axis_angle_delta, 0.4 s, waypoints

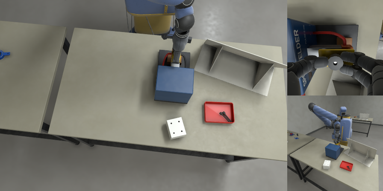R 552 72 159, 1 0 -100, -98 22 0, 23, tips 0 -25 159, 15 21 160, -15 21 160. Base. Camera 1124 -106 1192, -32 0 -95, 3 100 -1

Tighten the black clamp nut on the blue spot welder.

position: 0.0 0.0 0.0; rotation: 0.01 -0.01 -1.00 32.4; gripper: 0.8; thumb: 0.0 1.3 -0.6; index: 0.0 -1.1 -0.5; middle: 0.0 -1.1 -0.5
base: 0.0 0.0 0.0
